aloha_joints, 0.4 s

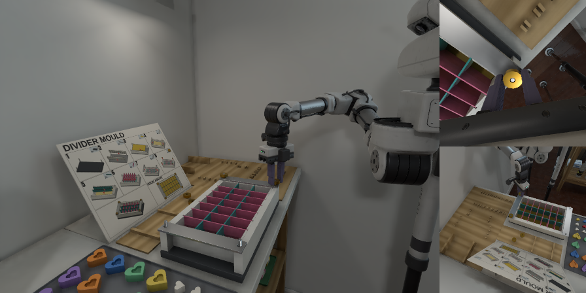R joints 81 109 -76 135 -67 86 92, 556 -50 91, 0 0 -100, -59 -81 0, 27. Torso joints 577. Base. Camera 401 711 397, 42 -88 -24, -91 -42 -3
[1.413, 1.895, -1.331, 2.358, -1.173, 1.504, 1.598, 0.25, 0.577, 0.000, 0.000, 0.000]

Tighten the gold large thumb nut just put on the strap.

[1.416, 1.902, -1.340, 2.356, -1.175, 1.491, 2.446, 0.20, 0.578, 0.000, 0.000, 0.000]
